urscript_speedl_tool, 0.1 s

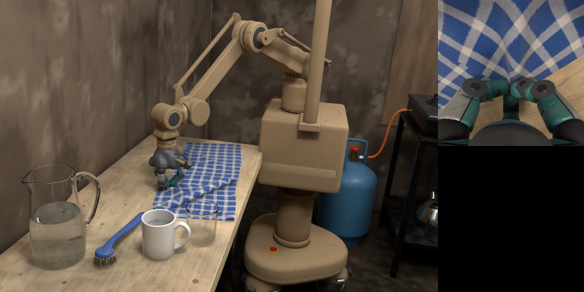R -143 571 1187, 0 100 1, -96 0 -27, 3, tips 0 -15 115, 9 5 113, -9 5 112. Camera 592, 1 35 94, 100 -4 0

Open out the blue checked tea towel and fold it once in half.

speedl(in_tool([0.000, 0.000, 0.000, 0.00, 0.00, 0.00]), a=5)
rq_move(240)
set_thumb([0.000, -0.011, 0.012])
set_index([0.013, 0.012, 0.015])
set_middle([-0.013, 0.012, 0.016])
